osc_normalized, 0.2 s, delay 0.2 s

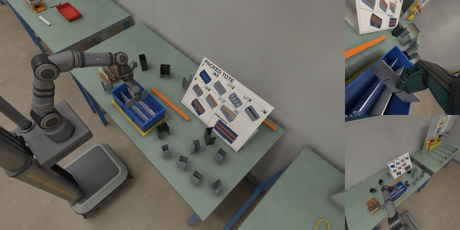R 459 -171 124, -8 0 -100, -8 -100 0, 0, tips 12 34 105, 17 44 105, 4 45 105. Base. Camera 135 -785 1031, 36 38 -85, 73 -68 0

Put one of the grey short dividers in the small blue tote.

[-0.001, -0.001, -0.010, 0.000, 0.000, 0.000, 1.00, 0.000, 0.000, 0.000, 0.000, 0.000, 0.000, 0.000, 0.000, 0.000, 0.000, 0.000, 0.000]
